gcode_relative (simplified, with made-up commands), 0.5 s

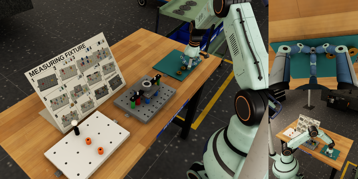R 388 -396 853, 0 0 -100, 58 82 0, 16, tips 0 -17 132, 14 8 132, -13 7 132. Base. Camera 4 610 1619, 45 -57 -69, -78 -63 1

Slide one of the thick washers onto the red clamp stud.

G91 G1 X6.6 Y78.0 Z49.9 A-0.1 B-0.1 C0.3 S0.7
M100 (thumb) 0.0 1.9 -0.8
M100 (index) -1.7 -2.2 -1.7
M100 (middle) 1.2 0.0 -1.1
